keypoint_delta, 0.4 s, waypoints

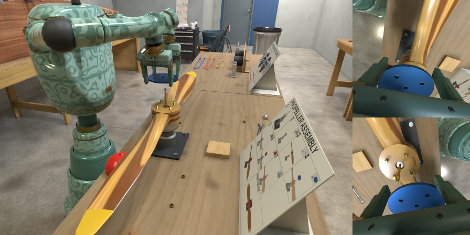R -67 298 912, 6 98 19, -96 0 29, 87. L -43 298 1015, -4 98 -20, 99 1 -15, 88. Base. Camera 1433, 0 44 90, 100 0 0

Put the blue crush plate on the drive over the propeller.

R510509440496500502504500499 L507510438498499497507501496
